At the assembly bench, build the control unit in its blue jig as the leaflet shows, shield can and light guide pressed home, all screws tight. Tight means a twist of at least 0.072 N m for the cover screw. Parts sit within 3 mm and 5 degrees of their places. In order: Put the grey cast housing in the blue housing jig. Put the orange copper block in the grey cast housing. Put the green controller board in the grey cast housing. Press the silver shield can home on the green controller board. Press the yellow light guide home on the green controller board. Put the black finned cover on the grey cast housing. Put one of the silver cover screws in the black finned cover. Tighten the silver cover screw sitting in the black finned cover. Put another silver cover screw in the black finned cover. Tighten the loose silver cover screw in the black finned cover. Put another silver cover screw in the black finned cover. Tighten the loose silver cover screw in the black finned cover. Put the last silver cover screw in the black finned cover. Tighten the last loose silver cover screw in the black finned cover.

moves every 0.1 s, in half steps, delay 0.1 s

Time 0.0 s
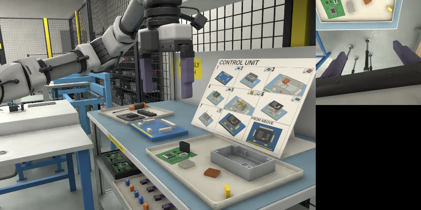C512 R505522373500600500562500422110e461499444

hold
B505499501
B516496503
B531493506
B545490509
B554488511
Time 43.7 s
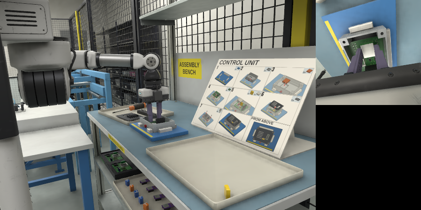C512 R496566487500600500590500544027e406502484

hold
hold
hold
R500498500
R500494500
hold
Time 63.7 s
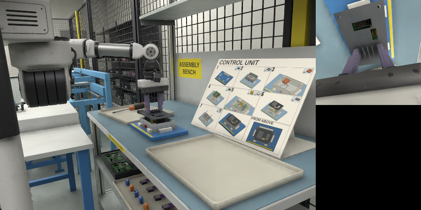C512 R496558486500600500410500457042e406492481

R500506500
R500506500
R500506500
R500508498
R500506500
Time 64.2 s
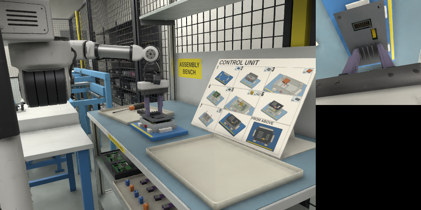C512 R496560486500600500410500457042e406493482

R500506500
R498506502500498500500
R498506500
R500508500500500500500
R500500500
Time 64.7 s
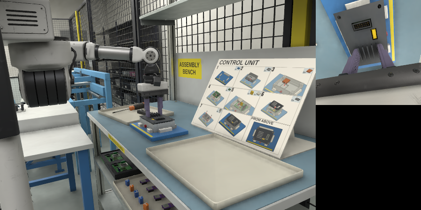C512 R496561486500600500410500456042e406494482

hold
hold
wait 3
R498498500500500500514
R498498500500500500509
hold
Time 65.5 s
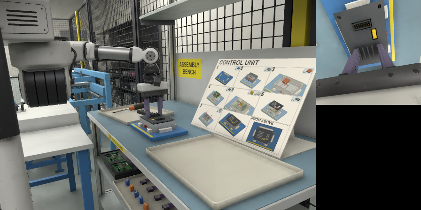C512 R495561486500600500410500456046e405493482

hold
hold
hold
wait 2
R500484500
R498468504500498500469
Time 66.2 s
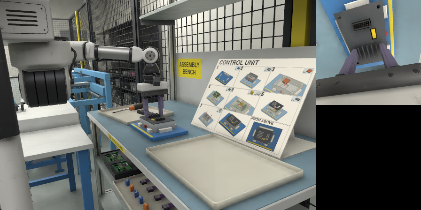C512 R495559486500600500410500456051e405493482

R498458522500492500500
R499460546500480500500
R499476574500452500500
R493496594500426500500
R487506611500416500500
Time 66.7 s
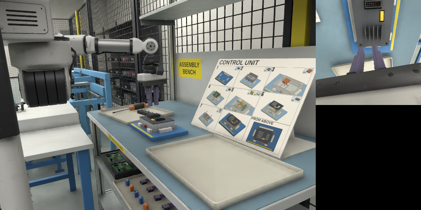C512 R494552501500600499429500429020e406489481

R486506619500414500500
R488506621502414500500
R490510618502418500500
R490518600502430500500
R493526574502446500500
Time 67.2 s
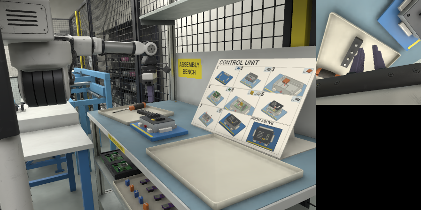C512 R491555531500600499496499400020e415491484

R496540542502470500500
R498550518e503532508
R500546504
R500534500
R500518498
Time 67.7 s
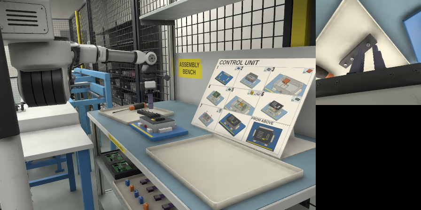C512 R491565537500600500509500400020e417497486

hold
R500502500
hold
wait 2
R504506498
R506512499
